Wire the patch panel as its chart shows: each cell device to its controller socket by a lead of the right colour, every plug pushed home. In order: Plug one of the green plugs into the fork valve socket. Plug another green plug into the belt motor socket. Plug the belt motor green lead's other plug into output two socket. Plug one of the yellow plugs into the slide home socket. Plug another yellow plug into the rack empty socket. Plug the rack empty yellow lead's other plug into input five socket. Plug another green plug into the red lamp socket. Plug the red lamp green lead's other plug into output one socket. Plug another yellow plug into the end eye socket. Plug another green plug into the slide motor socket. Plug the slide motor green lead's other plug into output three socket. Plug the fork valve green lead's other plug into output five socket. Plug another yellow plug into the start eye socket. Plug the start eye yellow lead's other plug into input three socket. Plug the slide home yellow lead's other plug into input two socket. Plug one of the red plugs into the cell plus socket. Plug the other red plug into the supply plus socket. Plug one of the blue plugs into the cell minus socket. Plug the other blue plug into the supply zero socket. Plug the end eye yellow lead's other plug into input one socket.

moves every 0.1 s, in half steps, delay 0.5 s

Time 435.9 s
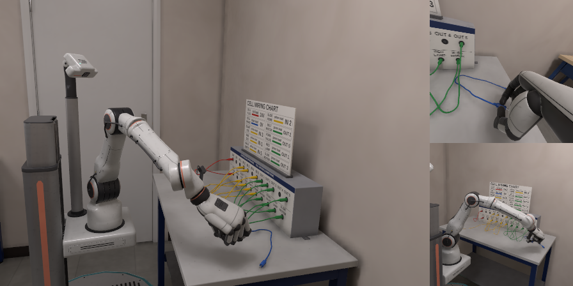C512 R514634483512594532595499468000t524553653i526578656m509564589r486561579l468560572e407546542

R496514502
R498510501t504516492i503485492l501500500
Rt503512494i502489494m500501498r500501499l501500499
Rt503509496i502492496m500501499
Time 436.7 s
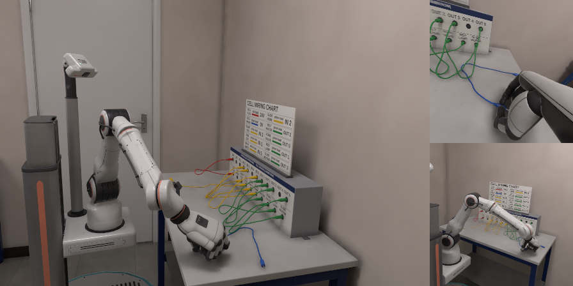C512 R501648483506594534599500483000t524553654i526578656m509564589r486561579l468560572e407548538

Rt500499500i499500500m500501499l500500499
Rt500499500i500501500
Rt500498500i500502500
Rt500498500i500503500
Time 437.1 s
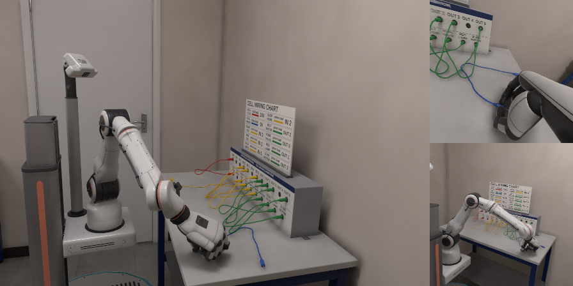C512 R501648483506594534599500483000t525553654i527578656m509565588r486562578l469560571e407548538

Rt500494500i499507500m500499504r500499502l501499502
Rt500493500i499508500m500497510r500495505l501499505
Rt500496500i499505500m500498511r500498506l502497509
Rm500498510r500498510l501498505
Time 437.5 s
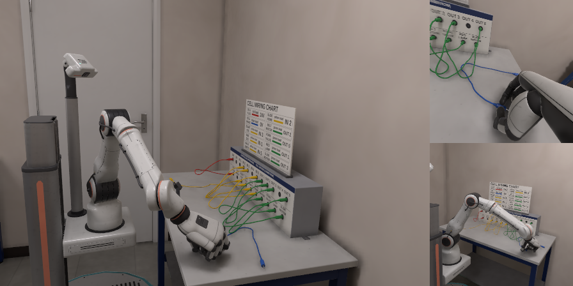C512 R501648483506594534599500483000t525551654i526579656m509565587r486562578l468560571e407548538

Rm500500508r500499508l501498507
Rm500499504r500500505l501499506
Rm500500503r500500503l501499504
Rr500500503l501500502
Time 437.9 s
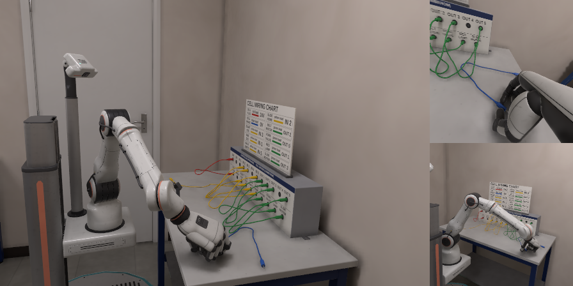C512 R501648483506594534599500483009t524545654i526587656m509562595r486559582l469559574e407548538

R498496501r500499502l500500501
R498488501
R500478500
R499468494
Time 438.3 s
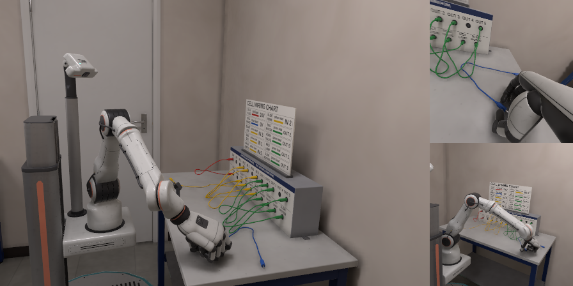C512 R501648483506594534599500483009t524545654i525588656m509561604r486558591l470556583e407548538

R496462484
R495464473
R494470467
R493480474
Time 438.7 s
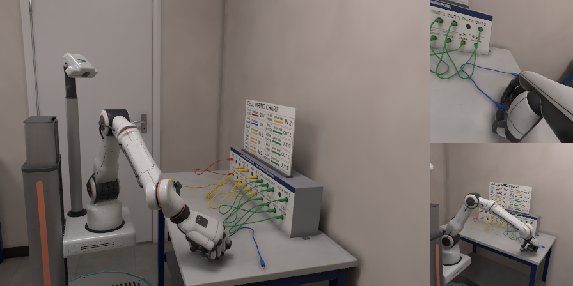C512 R501646483506594534598500483009t524545654i525588656m509561605r486557593l469556585e407547538

R496488484
R499494494
R500496496
R499496498
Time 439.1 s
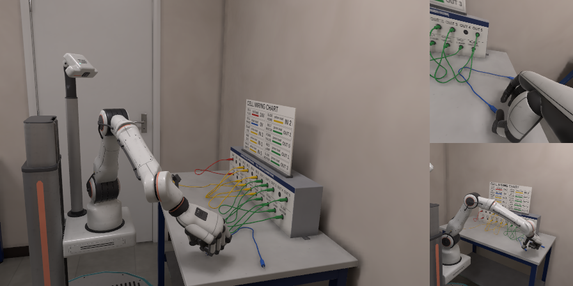C512 R500638477506594534599500483009t524545654i525588656m509561605r486557593l469556585e406548537

hold
hold
hold
R499498503500504500500
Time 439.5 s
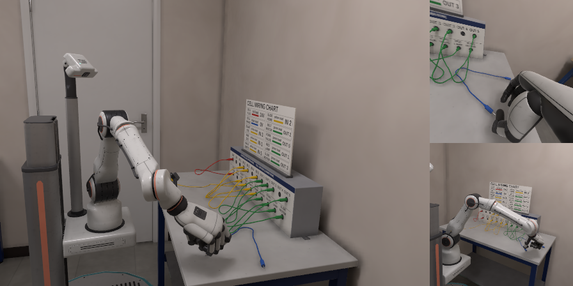C512 R500637474506594534599500483009t524545654i525588656m509561605r486557593l469556585e407549535

R498498505500512500500
R498498508500522500500
R498496510500532500500
R498496510500536500500
R498496510500538500500
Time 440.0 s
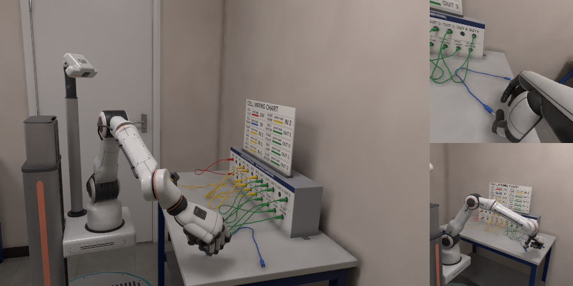C512 R500637474506594534599500483009t524545654i525588656m509561605r486557593l469556585e407549535

R498496510498538501500
R497496511498536501500
R497496511497534499500
R498498510499532498500
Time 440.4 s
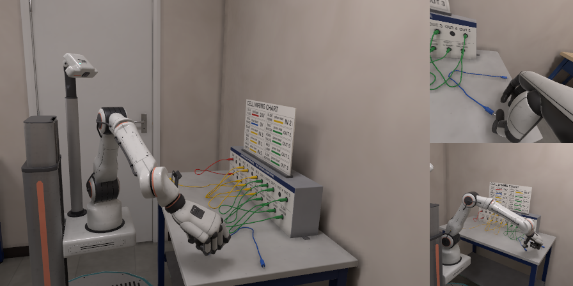C512 R500636475511594533595500467009t524545654i525588656m509561605r486557593l469556585e404545541

R500498509500530500500
R499498507498528501500
R499496507498524501500
R499498507498522501500
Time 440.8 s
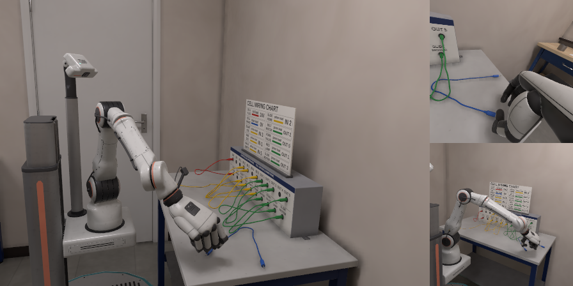C512 R500636477520593530581501442009t524545654i525588656m509561605r486557593l469556585e398541550

R499500507498518501500
R500498504500518500500
R500498504500518500500
R498498505498516501500
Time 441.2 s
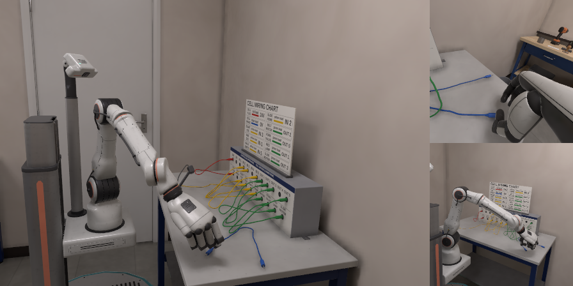C512 R500636478528593523563500423009t524545654i525588656m509561605r486557593l469556585e394539558

R498498505498514501500
R500500504500514500500
R500500504500514500500
R500498504500514500500
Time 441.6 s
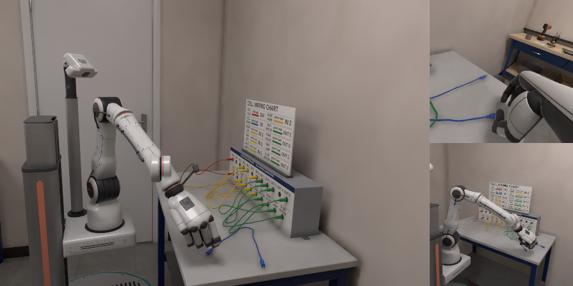C512 R500636479531593519552500415009t524545654i525588656m509561605r486557593l469556585e393538561

R499498503500514500500
R499498503500514500500
R498498505500514500500
R498498505500514500500
